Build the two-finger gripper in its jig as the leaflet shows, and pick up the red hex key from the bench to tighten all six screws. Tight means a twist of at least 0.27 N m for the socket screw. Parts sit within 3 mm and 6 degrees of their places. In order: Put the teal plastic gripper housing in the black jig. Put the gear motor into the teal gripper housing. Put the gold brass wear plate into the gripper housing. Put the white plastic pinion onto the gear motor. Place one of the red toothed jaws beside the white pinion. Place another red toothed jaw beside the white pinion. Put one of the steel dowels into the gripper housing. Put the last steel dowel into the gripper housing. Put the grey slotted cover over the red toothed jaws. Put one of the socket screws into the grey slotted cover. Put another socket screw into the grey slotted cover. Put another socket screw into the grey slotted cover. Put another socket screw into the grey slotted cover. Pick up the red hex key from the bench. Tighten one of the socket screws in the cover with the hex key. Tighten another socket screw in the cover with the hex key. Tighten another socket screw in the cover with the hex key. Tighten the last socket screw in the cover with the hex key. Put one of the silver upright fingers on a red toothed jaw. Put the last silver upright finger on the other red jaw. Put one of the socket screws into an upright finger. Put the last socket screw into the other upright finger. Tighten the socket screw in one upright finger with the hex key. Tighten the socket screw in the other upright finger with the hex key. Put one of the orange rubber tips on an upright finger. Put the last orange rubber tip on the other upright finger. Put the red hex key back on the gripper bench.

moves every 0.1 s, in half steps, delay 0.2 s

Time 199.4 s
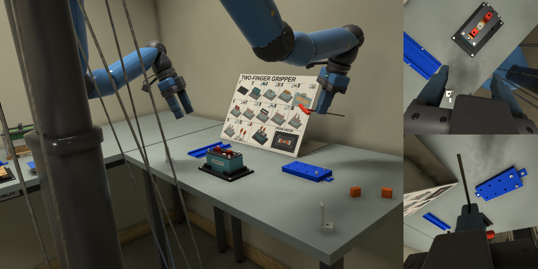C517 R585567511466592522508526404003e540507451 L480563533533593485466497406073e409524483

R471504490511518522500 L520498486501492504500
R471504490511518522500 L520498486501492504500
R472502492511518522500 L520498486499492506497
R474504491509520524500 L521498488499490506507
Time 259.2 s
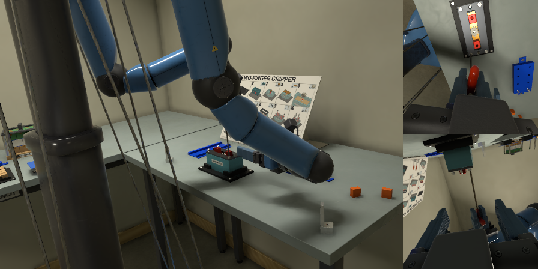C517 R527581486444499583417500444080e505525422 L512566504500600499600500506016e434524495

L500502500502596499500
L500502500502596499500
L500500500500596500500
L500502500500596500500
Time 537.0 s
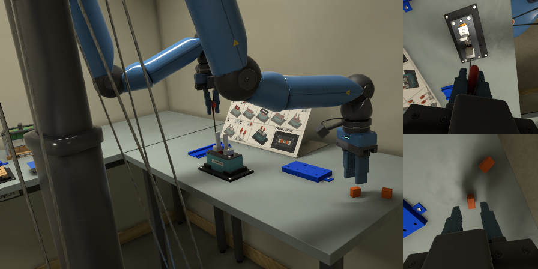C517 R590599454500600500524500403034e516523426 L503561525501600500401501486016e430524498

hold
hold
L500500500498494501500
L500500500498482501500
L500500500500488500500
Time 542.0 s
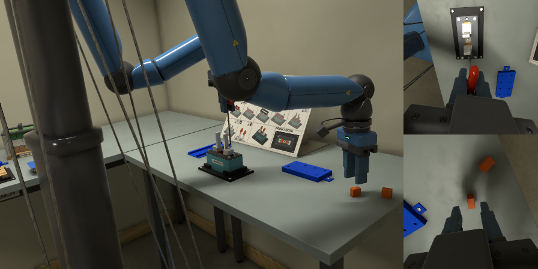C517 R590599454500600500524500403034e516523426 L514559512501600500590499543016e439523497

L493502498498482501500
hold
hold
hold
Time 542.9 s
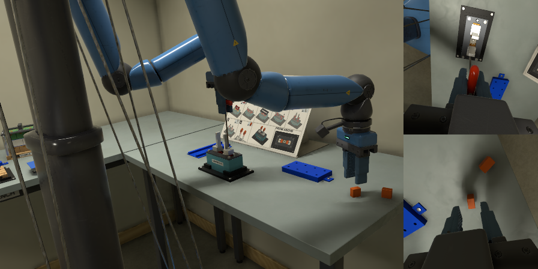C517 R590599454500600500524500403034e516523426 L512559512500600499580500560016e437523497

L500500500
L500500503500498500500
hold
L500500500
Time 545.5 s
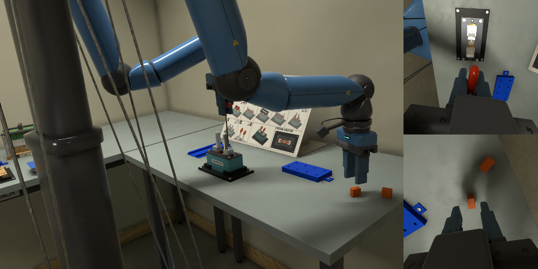C517 R590599454500600500524500403034e516523426 L512561512500600500588500548016e437523497

L500500497500536500500
L499500496500534500500
L500500497498520501500
L500500497498506501500
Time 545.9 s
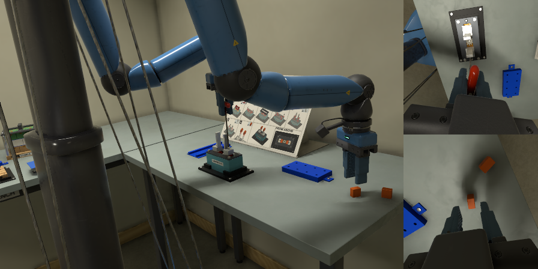C517 R590599454500600500524500403034e516523426 L512561512501600500596499528016e437523497

hold
L499500498
hold
L499500498498506501500
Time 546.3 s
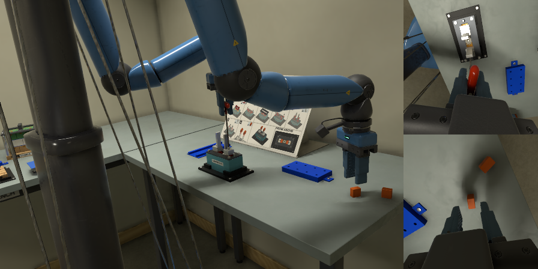C517 R590599454500600500524500403034e516523426 L512561512500600500597500522016e437523497

L499500498498518501500
L499500498500534500500
L500500500500552500500
L500500500498568501500
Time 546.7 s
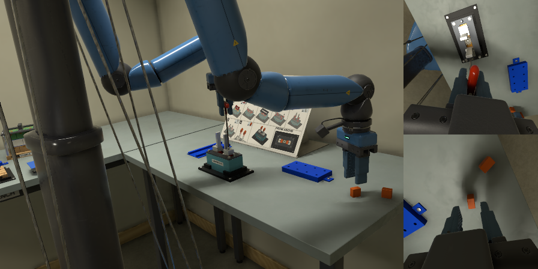C517 R590599454500600500524500403034e516523426 L512561512500600500600500508016e436523497

L500500500498584501500
L499500498500592500500
L499500498500596500500
L499500498500596500500
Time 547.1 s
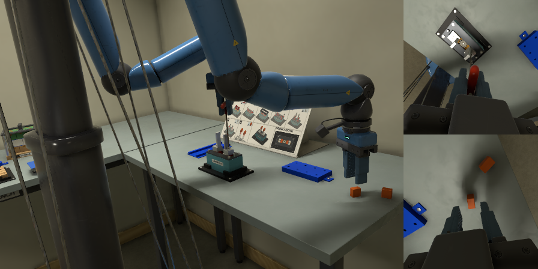C517 R590599454500600500524500403034e516523426 L512561512500600500590500457016e437523497

L500500500500596500500
L500500500500598500500
L500500500500598500500
L500500500500596500500
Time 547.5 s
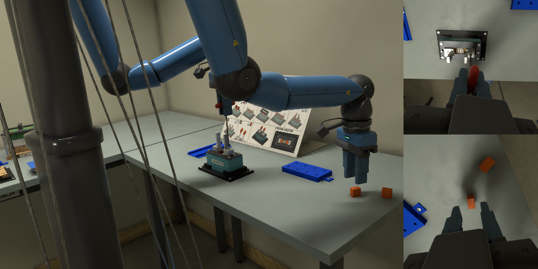C517 R590599454500600500524500403034e516523426 L512561512500600500529500404016e437523497

L500500500500596500500
L500500500500596500500
L500500500500596500500
L500500500500596500500
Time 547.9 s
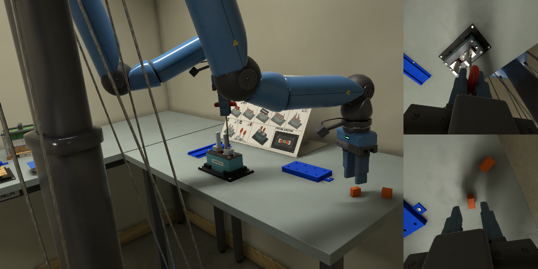C517 R590599454500600500524500403034e516523426 L513561512500600500456500410016e437523497

L500500500500596500500
L500500500500596500500
L499498498502598499500
L499498498502598499500
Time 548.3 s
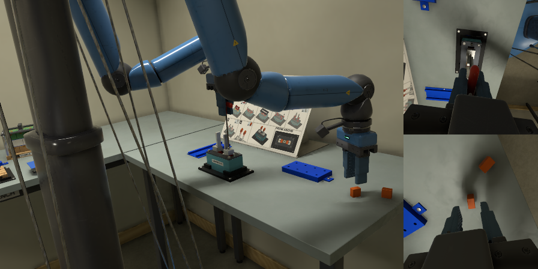C517 R590599454500600500524500403034e516523426 L513561512500600500411500455016e437523497

L500500500500596500500
L500500500500596500500
L500500500499596498500
L500500500499592498500
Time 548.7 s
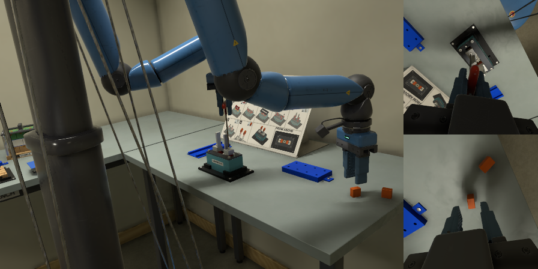C517 R590599454500600500524500403034e516523426 L513561512500600500404500527016e437523497

L500500500500582500500
L500498500500566500500
L500498500500548500500
L500498500500532500500
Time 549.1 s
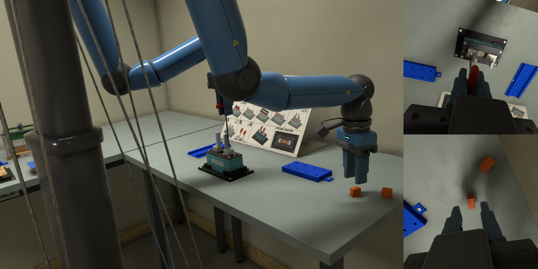C517 R590599454500600500524500403034e516523426 L513561512500600500441500581016e437523497

L499496498
L499492498500504500500
L500492500
L500494500500494500500
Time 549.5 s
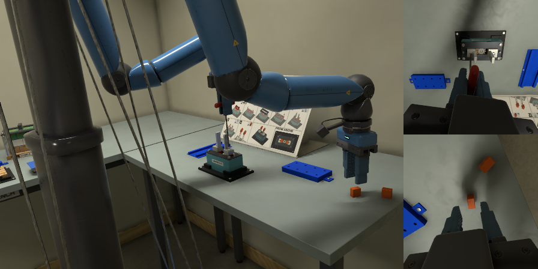C517 R590599454500600500524500403034e516523426 L513560512500600500458500591016e437523497

L500496500500482500500
L500498500500466500500
L500500500500446500500
L499500498500430500500
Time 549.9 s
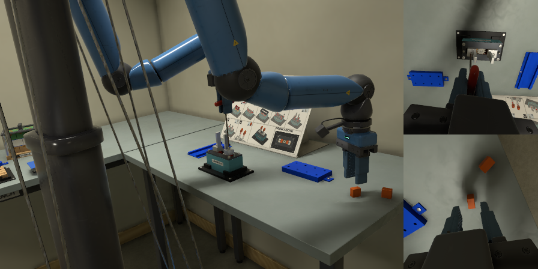C517 R590599454500600500524500403034e516523426 L513559512500600500450501586016e437523497

L499500498500416500500
L500500500500406500500
L500498500498404501500
L500498500498404501500
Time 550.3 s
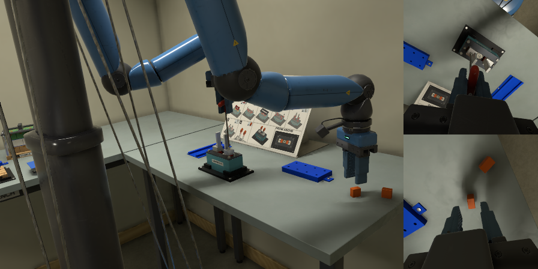C517 R590599454500600500524500403034e516523426 L513559512501600500411501545016e437523497

L500500500500402500500
L500500500500402500500
L499500498500404500500
L499498498500402500500
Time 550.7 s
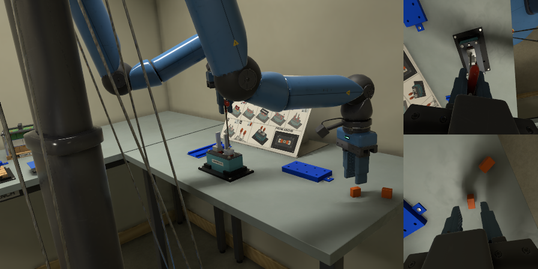C517 R590599454500600500524500403034e516523426 L513559512501600500404500472016e437523497

L500498500500402500500
L500500500498402501500
L500500500498402501500
L500500500500402500500
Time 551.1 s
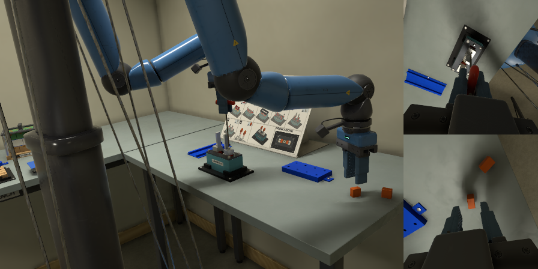C517 R590599454500600500524500403034e516523426 L513559512500600500449500414016e437523497

L500500500500404500500
L500498500500404500500
L498498501500402500500
L498500501500402500500
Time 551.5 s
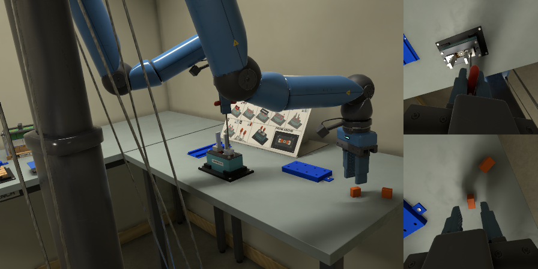C517 R590599454500600500524500403034e516523426 L513559512500600500521500402016e437523497

L500500500500402500500
L500498500500402500500
L499498498499402498500
L499500498499402498500
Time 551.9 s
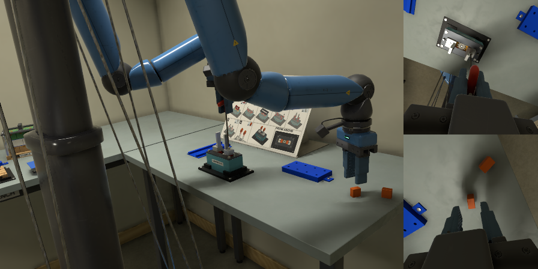C517 R590599454500600500524500403034e516523426 L512559512500600500583500444016e437523497

L500500500498402501500
L500498500498402501500
L500498500500404500500
L500500500500408500500
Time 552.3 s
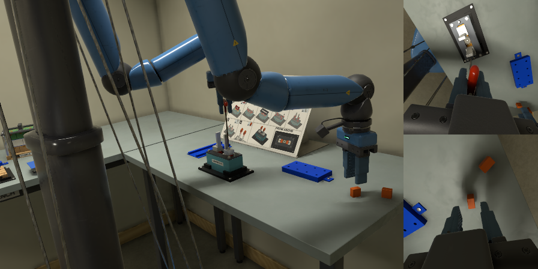C517 R590599454500600500524500403034e516523426 L512559512500600499599500516016e437523497

L500500500500418500500
L500500500500432500500
L499500498500450500500
L499500498500468500500
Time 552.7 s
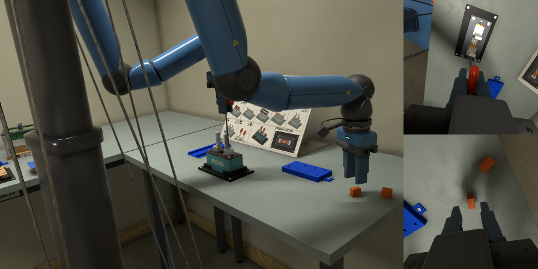C517 R590599454500600500524500403034e516523426 L512559512500600499568500573016e437523497

L500500500500486500500
L500502500
hold
hold
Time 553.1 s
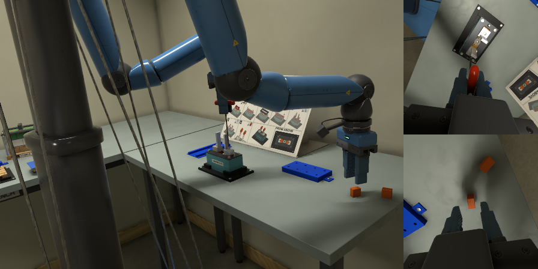C517 R590599454500600500524500403034e516523426 L512560511500600499552500585016e437523497

hold
L500500500
hold
L501502502
L500504500
L500504500
L500504500
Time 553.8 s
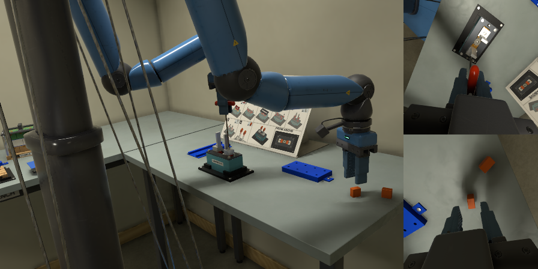C517 R590599454500600500524500403034e516523426 L513560512500600499552500585016e437523497

L500502500500510500500
L500500500500520500500
L499500498500516500500
hold
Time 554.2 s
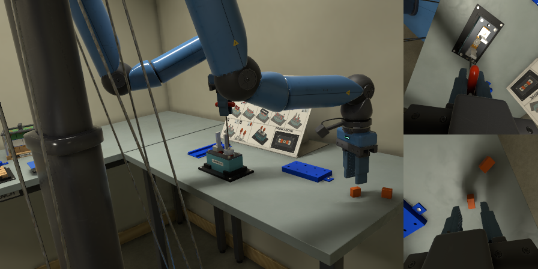C517 R590599454500600500524500403034e516523426 L513561512500600500555500584016e437523497

hold
hold
L500500500500514500500
L500500500500532500500
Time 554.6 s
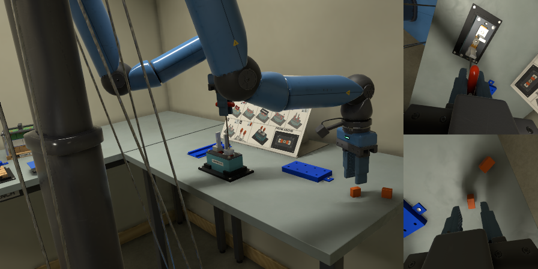C517 R590599454500600500524500403034e516523426 L513561512500600500561500580016e437523497

L500500500500550500500
L500500500500568500500
L500500500500586500500
L500500500500598500500
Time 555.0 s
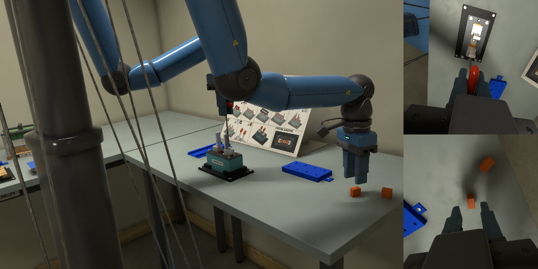C517 R590599454500600500524500403034e516523426 L513561512500600500581500558016e437523497

L500500500500602500500
L500500500500602500500
L498500501500602500500
L498500501500602500500
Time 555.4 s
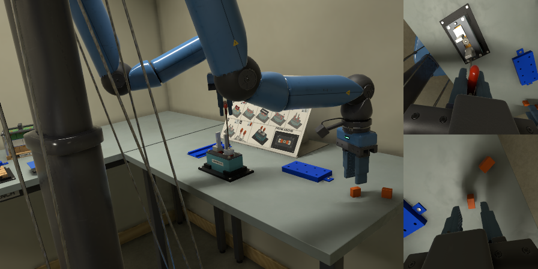C517 R590599454500600500524500403034e516523426 L513561512500600500599500487016e437523497

L500500500500602500500
L499500498501602502500
L499500498503604500500
L498498501500604500500
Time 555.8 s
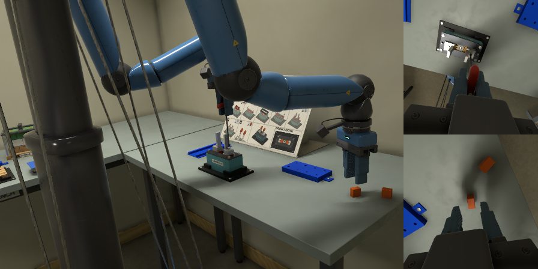C517 R590599454500600500524500403034e516523426 L513561512500600499561499421016e437523497

L498498501500602500500
L500500500500604500500
L500500500500604500500
L500498500500602500500
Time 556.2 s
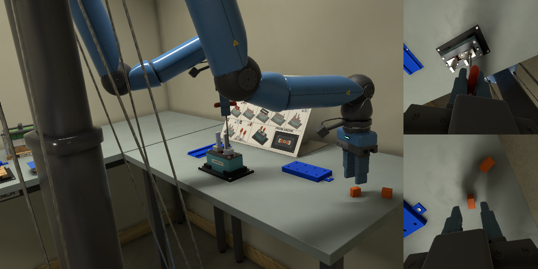C517 R590599454500600500524500403034e516523426 L513561512500600500476500403016e437523497

L500498500502602499500
L500498500502604499500
L500500500500604500500
L500500500500602500500
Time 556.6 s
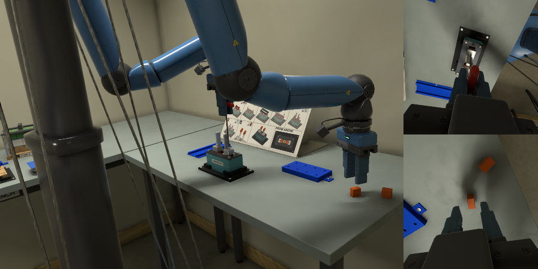C517 R590599454500600500524500403034e516523426 L513561512500600500414500449016e437523497

L500498500502602499500
L502498499502604499500
L502500499500604500500
L500500500500600500500
